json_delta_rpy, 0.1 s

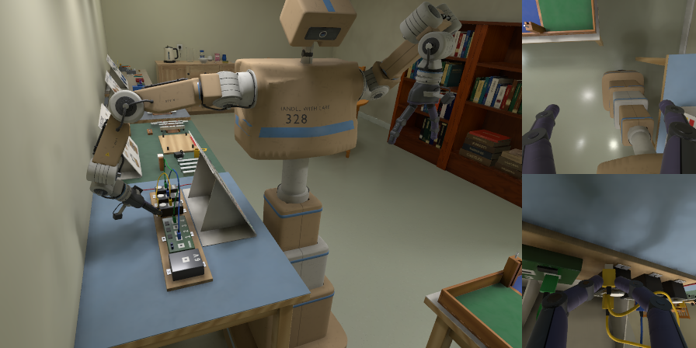R -55 -522 48, -29 63 -72, -91 -42 0, 14, tips 0 -16 146, 0 15 146. L 381 152 417, 0 0 -100, 0 -100 0, 126, tips 0 75 146, 0 -74 147. Base. Camera 1051 -572 705, -84 34 -43, 36 93 4

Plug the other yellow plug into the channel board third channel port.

{"right": {"grip": 0.00}, "left": {"position": {"x": -0.2, "y": 0.4, "z": 0.0}}}
